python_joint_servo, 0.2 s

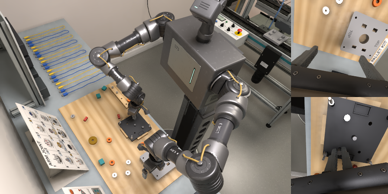R joints 75 8 -121 118 -67 -28 -104, 314 -101 56, 0 0 -100, 85 53 0, 12. L joints 96 36 -124 123 -61 -12 96, 408 260 156, 0 0 -100, -97 -24 0, 110. Torso joints 905. Base. Camera 715 571 1250, -35 -51 -79, -87 49 7
right.servo_j([1.307, 0.141, -2.107, 2.067, -1.176, -0.497, -1.807])
right.gripper.move(0.012)
left.servo_j([1.673, 0.634, -2.167, 2.152, -1.067, -0.213, 1.677])
left.gripper.move(0.110)
torso.move(0.905)
base.move(0.000, 0.000, 0.000)

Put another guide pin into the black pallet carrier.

right.servo_j([1.294, 0.144, -2.111, 2.049, -1.167, -0.505, -1.827])
right.gripper.move(0.000)
